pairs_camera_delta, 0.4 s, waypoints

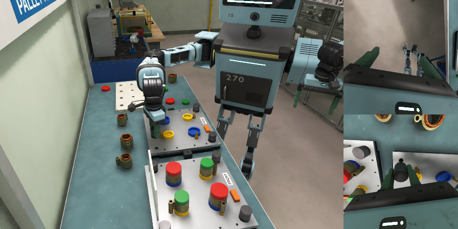R -70 73 958, 0 83 55, -46 -49 74, 34. L 538 -27 879, 0 84 55, -90 -23 36, 110. Base. Camera 1589, 0 -84 -55

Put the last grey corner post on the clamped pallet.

R: position x=+0 y=+25 z=+21 grip=-34 | L: position x=+0 y=+0 z=+0
